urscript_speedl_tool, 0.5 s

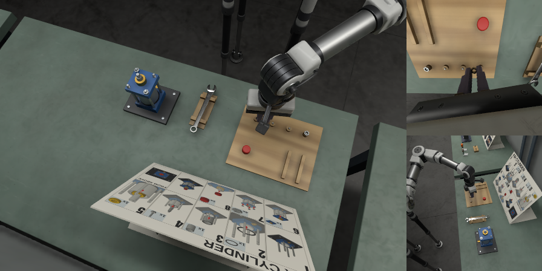R 135 682 286, 1 100 0, -99 1 13, 12. Base. Camera 747, -5 94 33, 100 5 0

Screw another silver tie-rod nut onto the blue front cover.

speedl(in_tool([0.060, 0.218, -0.058, -0.01, 0.00, -0.65]), a=5)
rq_move(255)
set_base([0.000, 0.000, 0.000])
